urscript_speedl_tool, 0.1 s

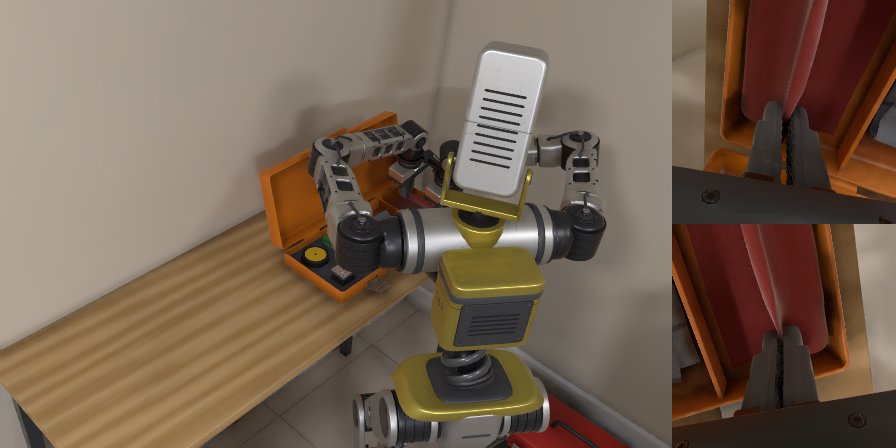R 337 1155 1568, 1 97 26, 68 -20 70, 2. L 257 1155 1644, 6 97 22, -68 20 -70, 6. Base. Camera 1208, 4 61 79, 100 -6 0

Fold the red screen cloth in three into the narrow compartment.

speedl(in_tool([-0.002, -0.040, 0.025, -0.07, -0.01, -0.08]), a=5) # right
rq_move(255) # right
speedl(in_tool([0.001, 0.036, 0.030, 0.11, 0.01, 0.00]), a=5) # left
rq_move(247) # left
set_base([0.000, 0.000, 0.00])
